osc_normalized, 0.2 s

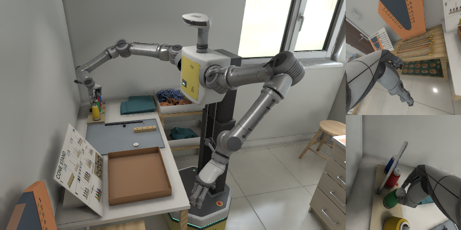R 609 -566 148, 5 -5 -100, -68 -73 0, 14, tips 15 30 134, 17 73 135, 7 48 73, -11 45 66. L 378 618 213, 0 0 -100, -92 -40 0, 104, tips 9 10 133, 25 -112 135, 6 -113 135, -11 -113 131. Base. Camera 784 1188 948, -37 -79 -49, -91 42 2

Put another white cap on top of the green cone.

[0.000, 0.000, 0.000, 0.000, 0.000, 0.000, 1.00, 0.000, 0.000, 0.000, 0.000, 0.000, 0.000, 0.000, 0.000, 0.000, 0.000, 0.000, 0.000, 0.000, 0.000, 0.000, 0.000, 0.000, 0.000, -1.00, 0.000, 0.000, 0.000, 0.000, 0.000, 0.000, 0.000, 0.000, 0.000, 0.000, 0.000, 0.000, 0.000, 0.000, 0.000]
